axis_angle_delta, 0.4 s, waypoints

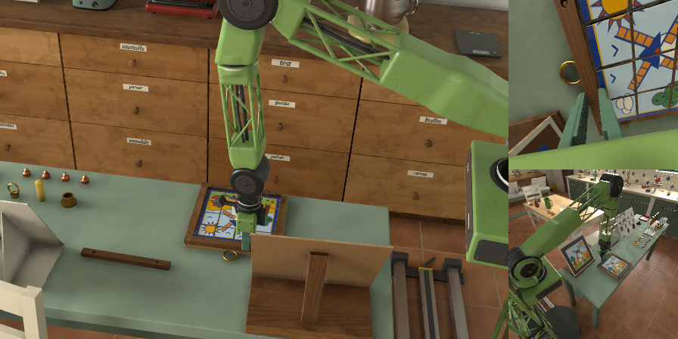R 689 16 21, 0 0 -100, 11 -99 0, 18. Base. Camera 410 1330 1262, 16 -79 -59, -97 -24 5

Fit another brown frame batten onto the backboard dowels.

position: -0.1 0.1 -0.1; rotation: 0.96 -0.26 0.03 0.2; gripper: 3.3
base: 0.0 0.0 0.1
